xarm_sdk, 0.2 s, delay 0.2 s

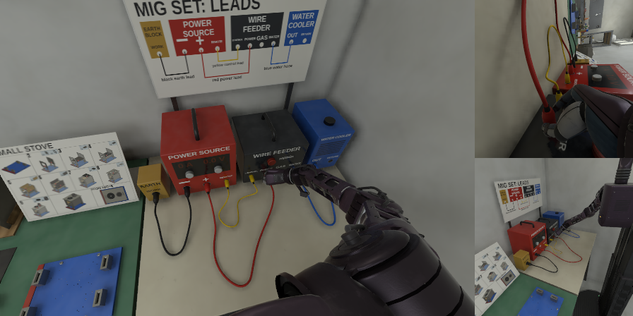R 481 -370 56, 65 -16 -74, 24 97 0, 9, tips 14 24 104, 13 54 105, 6 38 52, -8 36 47, -18 35 43. Base. Head -27 50. Camera 118 -38 757, 57 -29 -77, -45 -89 0
arm.set_servo_cartesian([480.8, -370.3, 56.2, -179.7, 41.9, 166.6])
arm.set_gripper_position(93)
arm.move_thumb(13.7, 24.2, 104.1)
arm.move_index(13.4, 53.9, 105.1)
arm.move_middle(5.8, 37.5, 52.4)
arm.move_ring(-8.2, 35.5, 47.0)
arm.move_little(-18.5, 34.9, 42.8)
base.move(0.0, 0.0, 0.0)
head.move(-27.0, 50.0)

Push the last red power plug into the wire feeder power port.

arm.set_servo_cartesian([487.9, -372.9, 56.2, -179.6, 42.1, 166.5])
arm.set_gripper_position(0)
arm.move_thumb(14.8, 42.1, 98.3)
arm.move_index(15.8, 36.7, 99.0)
arm.move_middle(5.8, 37.5, 52.3)
arm.move_ring(-8.2, 34.8, 47.5)
arm.move_little(-18.2, 35.0, 42.8)
base.move(0.2, 0.0, 0.0)
head.move(-26.9, 50.0)
